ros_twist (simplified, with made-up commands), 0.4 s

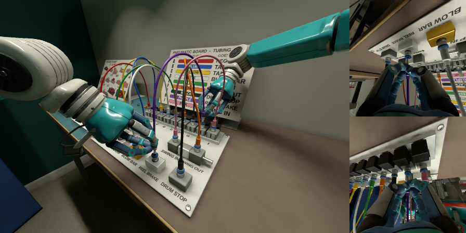R 530 -107 94, -35 54 -77, -89 7 46, 1, tips 0 -1 121, 8 0 123, 0 14 121, -13 0 121. L 382 58 81, 23 -60 -76, 47 75 -46, 1, tips 0 1 121, 8 0 123, 0 -14 121, -13 0 122. Base. Head 0 25. Camera 169 0 252, 91 0 -42, 0 -100 0

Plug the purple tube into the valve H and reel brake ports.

right_twist: {linear: {x: 0.000, y: 0.000, z: -0.021}, angular: {x: 0.00, y: 0.00, z: 0.00}}
right_gripper: {position: 0.000}
right_thumb: {thumb_x: 0.000, thumb_y: 0.000, thumb_z: 0.000}
right_index: {index_x: 0.000, index_y: 0.000, index_z: 0.000}
right_middle: {middle_x: 0.000, middle_y: 0.000, middle_z: 0.000}
right_ring: {ring_x: 0.000, ring_y: 0.000, ring_z: 0.000}
left_twist: {linear: {x: 0.005, y: 0.001, z: -0.020}, angular: {x: 0.00, y: 0.00, z: 0.00}}
left_gripper: {position: 0.000}
left_thumb: {thumb_x: 0.000, thumb_y: 0.000, thumb_z: 0.000}
left_index: {index_x: 0.000, index_y: 0.000, index_z: 0.000}
left_middle: {middle_x: 0.000, middle_y: 0.000, middle_z: 0.000}
left_ring: {ring_x: 0.000, ring_y: 0.000, ring_z: 0.000}
cmd_vel: {linear: {x: 0.000, y: 0.000}, angular: {z: 0.000}}
head: {pan: 0.00, tilt: 0.00}
